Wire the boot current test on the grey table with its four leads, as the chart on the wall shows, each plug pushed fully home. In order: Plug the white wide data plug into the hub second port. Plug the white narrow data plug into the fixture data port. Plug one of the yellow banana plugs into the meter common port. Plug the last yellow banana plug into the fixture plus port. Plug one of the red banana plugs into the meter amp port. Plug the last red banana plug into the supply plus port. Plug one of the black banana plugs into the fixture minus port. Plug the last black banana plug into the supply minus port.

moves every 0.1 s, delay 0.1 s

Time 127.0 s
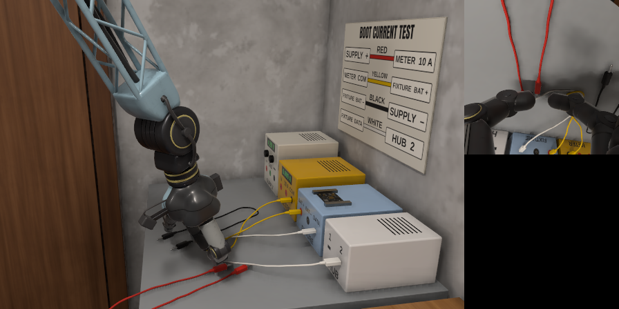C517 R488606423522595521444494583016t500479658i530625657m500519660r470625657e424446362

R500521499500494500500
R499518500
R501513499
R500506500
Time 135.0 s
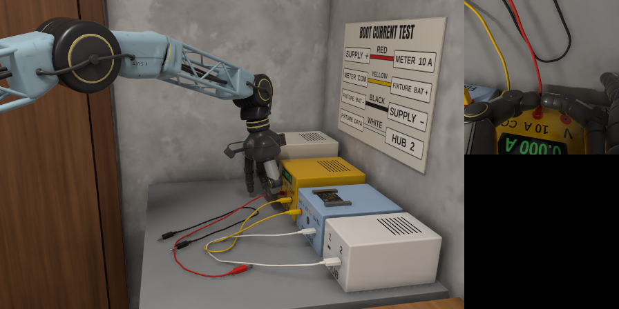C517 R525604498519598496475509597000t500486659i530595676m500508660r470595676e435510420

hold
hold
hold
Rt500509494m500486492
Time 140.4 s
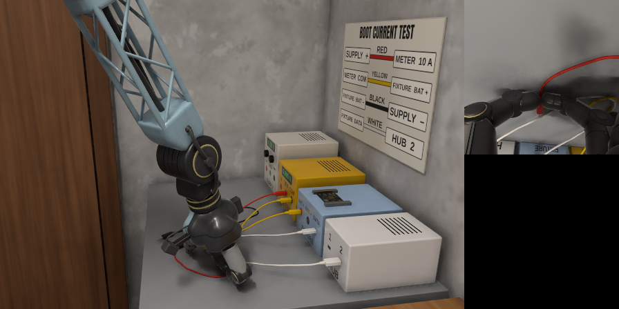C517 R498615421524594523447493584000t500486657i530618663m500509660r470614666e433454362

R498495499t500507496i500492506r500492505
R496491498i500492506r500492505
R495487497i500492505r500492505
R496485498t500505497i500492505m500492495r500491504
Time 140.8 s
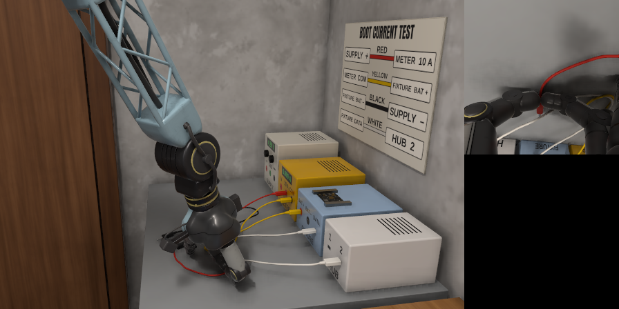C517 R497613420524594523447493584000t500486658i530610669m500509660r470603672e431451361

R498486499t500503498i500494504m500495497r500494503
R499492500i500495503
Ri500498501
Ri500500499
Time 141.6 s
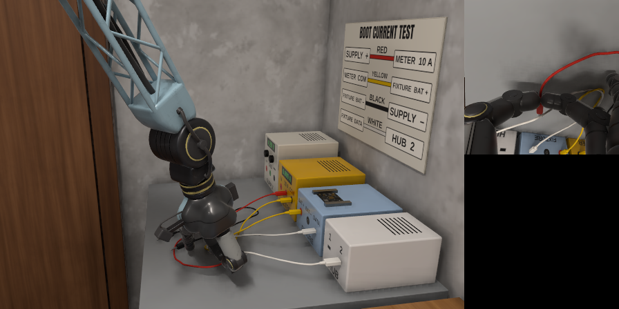C517 R495608419524594522446494584000t500486658i530600674m500509660r470597675e428448360

R474494497
R469489504501501501500
R469482515501501501500
R471476523501501501500t500504498m500494497
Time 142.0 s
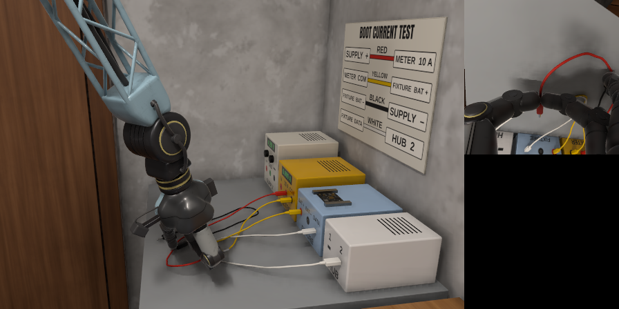C517 R484605420524594523448492585000t500486658i530597675m500509660r470597675e422444361

R473473530501501501500
R475473531501501501500t500503498m500495497
R478474533501502501500
R482475537501502502500
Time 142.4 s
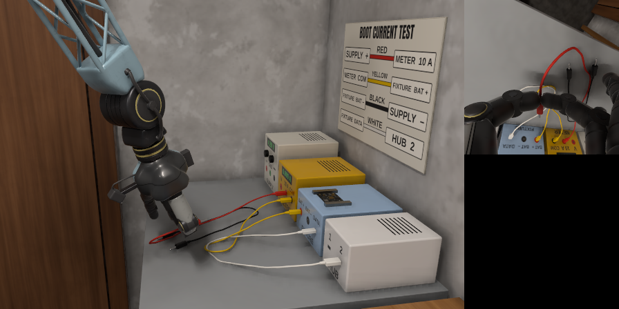C517 R473593432524594524450491586000t500486658i530597675m500509660r470597675e410437365

R488477540502503502500
R495479542502503502500t500504498i500499501m500494497r500499501
R500482545502503501500
R504484546503504501500t500503498m500495497
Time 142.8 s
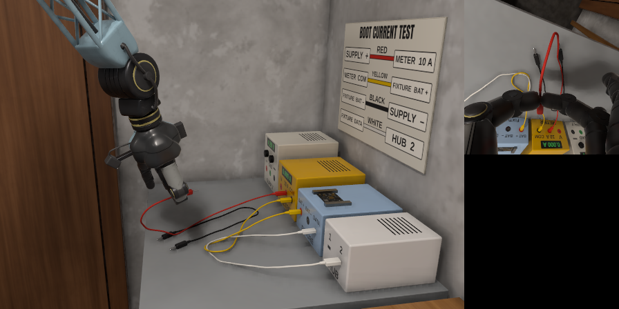C517 R469583452523594526454487588000t500486658i530597675m500509660r470597675e403435372

R506487544503504501500m500494497
R506488540503503501500t500504498i500499500m500493496r500499500
R505490534502502501500t500505497m500492495
R504492525502502500500t500504498i500499500m500493496r500499500
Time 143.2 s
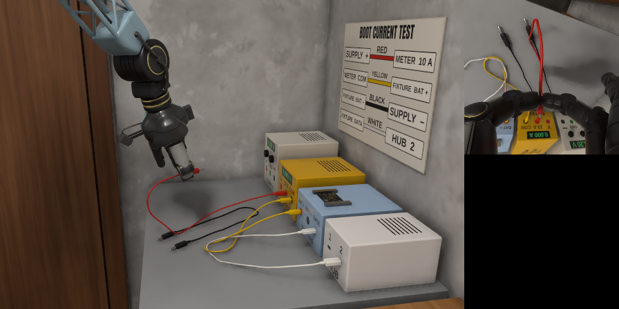C517 R471577470523593527459483590000t500486658i530595676m500509660r470596676e404438380

R502496514t500503498m500495497
Ri500501500r500501500
Ri500502499
Rr500502499
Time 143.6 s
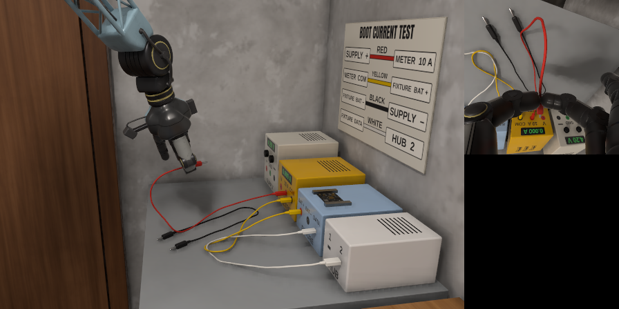C517 R472576474523593528460483590000t500486658i530596676m500509660r470596676e404439381

R500499502500501500500
R501498511499504502500
R503498522499507504500e499509521
R509501533499511504500e502517531
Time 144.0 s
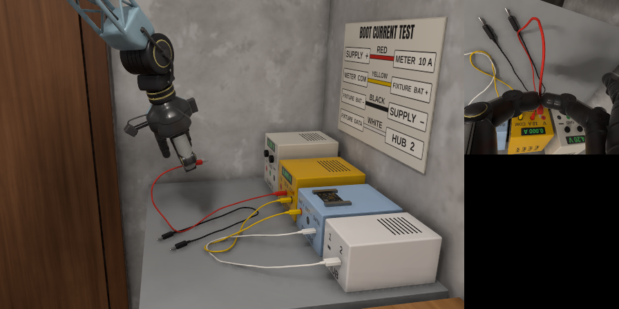C517 R473576478522594526466482592000t500486658i530597675m500509660r470597675e404441386

R515503541499513504500m500494497
R520508545503512505500t500504498i500499501m500493496r500499501
R522512547508511505500t500505497m500492495r500498501
R523516545515509505500t500506497m500491495
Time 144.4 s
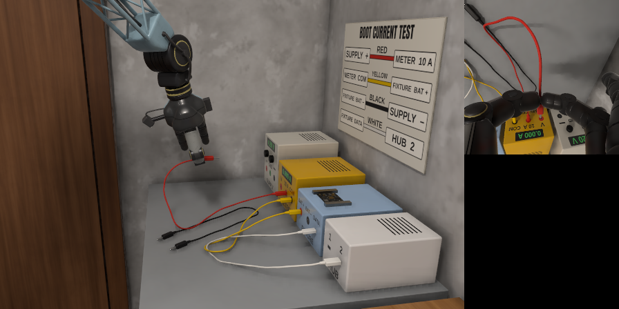C517 R480579497519595526485477596000t500486658i530596675m500509660r470597675e410453399

R522518545521506505500i500499501m500490494r500498501
R524519543525504504500t500507496i500499500m500488493
R524519543526502504500
R521518539524501503500i500499500e552543480
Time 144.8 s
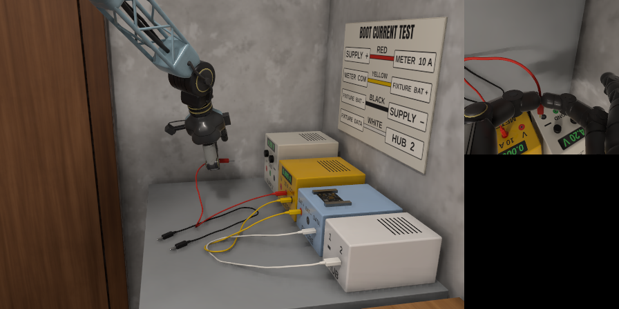C517 R490587517515584553494447585000t500486658i530595676m500509660r470595676e428468397

R519516533522500502500e548545480
R516514530520499502500e547550479
R515514526517498502500e544553479
R514515524516498501500e539556481
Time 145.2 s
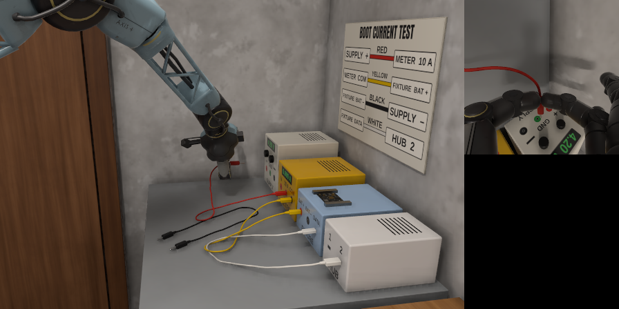C517 R497594531512568573496427568000t500486658i530595676m500509660r470595676e446488392

R513513524515499501500
R514514523514499501500
R515514523514498501500e527567488
R516513522514499501500e520565494
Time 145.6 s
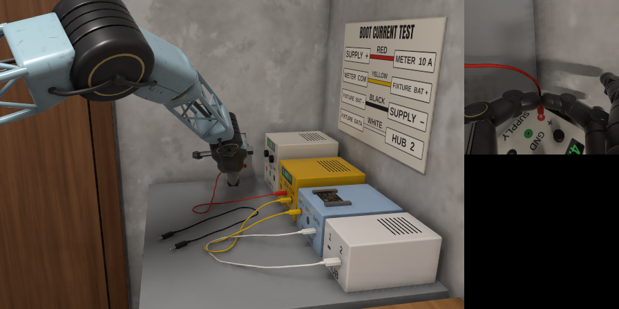C517 R503600542509553584496415553000t500486658i530595676m500509660r470595676e457512388

R514512519512499501500e513559495
R512510513509499501500e508548497
R508505506e504527497
Rm500490494
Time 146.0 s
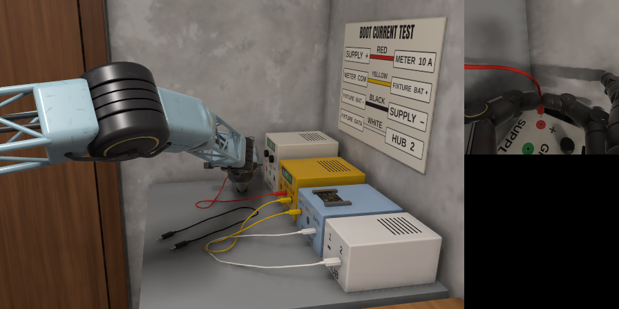C517 R508604548507543590497410543000t500486658i530595676m500509660r470595676e460529388

Rt500506497m500491495r500499500
Rt500505497
R500499501t500506496m500489494
R502499501t500507496m500488493r500501500
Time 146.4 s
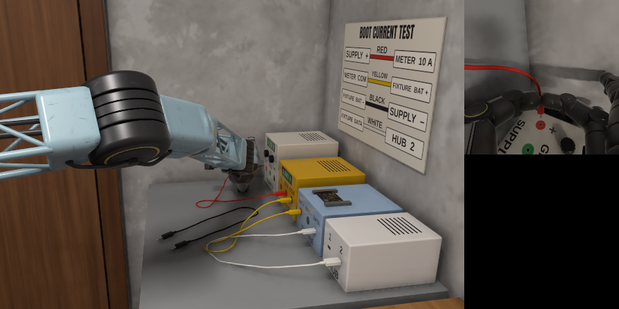C517 R508604548507542591497409542000t500486658i530594676m500509660r470594676e461532387

R505499502
R506499502499501501500
R506499502
R506498501
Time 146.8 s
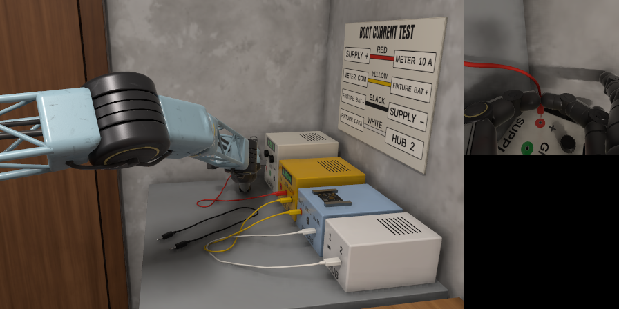C517 R510603548507542591498409542000t500486658i530594676m500509660r470595676e460532388

R506499501
R506499501
R506500501m500489494
R506500501t500506496m500490494r500499500
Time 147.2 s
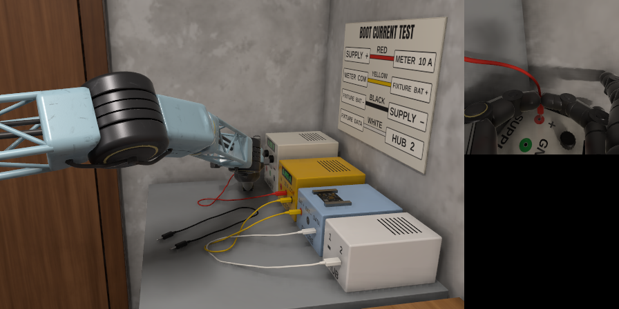C517 R512603549507542591498409542000t500486658i530594676m500509661r470595676e459532390

R505500500t500507496m500489494
R504499500t500505497m500491495
R504499501m500493495
R504499501t500504498m500494497r500501500
